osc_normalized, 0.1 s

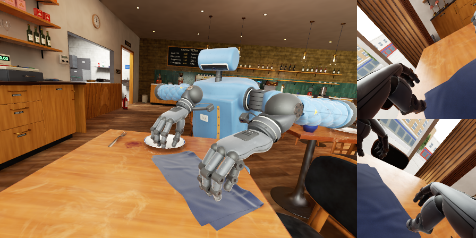R 651 179 76, 24 2 -97, 96 14 24, 46, tips 17 16 124, 26 78 125, 6 78 125, -15 78 121. L 710 427 76, 22 -6 -97, -95 22 -23, 45, tips 17 -16 124, 26 -78 125, 6 -78 124, -15 -78 121. Camera 991 597 279, -66 -72 -21, -75 66 7

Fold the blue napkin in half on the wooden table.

[0.104, -0.001, -0.031, 0.011, 0.018, 0.034, 0.06, 0.000, 0.000, 0.000, 0.000, 0.000, 0.000, 0.000, 0.000, 0.000, 0.000, 0.000, 0.000, 0.107, -0.015, -0.037, 0.006, 0.019, -0.008, 0.05, 0.000, 0.000, 0.000, 0.000, 0.000, 0.000, 0.000, 0.000, 0.000, 0.000, 0.000, 0.000]
